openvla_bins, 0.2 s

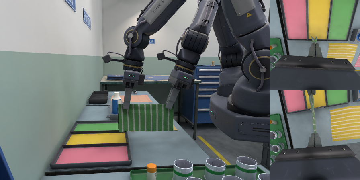R 116 52 683, -35 93 14, -4 -16 99, 2. L -30 52 678, -16 97 16, -4 -16 99, 2. Base. Camera 291, 0 -99 -16

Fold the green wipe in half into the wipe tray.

127 128 128 128 128 128 0 127 128 129 128 128 127 7 153 126 123
